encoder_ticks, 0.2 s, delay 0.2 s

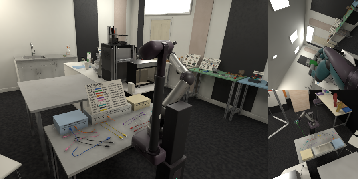R joints 107 34 90 69 29 -1 38, 496 -436 780, 92 14 37, 15 -99 0, 4, tips 18 33 107, 18 60 108, 7 45 63, -10 43 56, -22 42 51. Torso joints 705. Base. Camera -637 791 901, 73 -59 -34, -62 -79 4
3270,2434,3069,2839,2379,2038,2485,4,18,33,107,18,60,108,7,45,63,-10,43,56,-22,42,51,705,0,0,2048

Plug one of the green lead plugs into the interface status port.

3270,2437,3074,2838,2378,2034,2483,0,18,40,104,19,53,104,7,45,63,-10,44,56,-21,42,51,705,0,0,2048
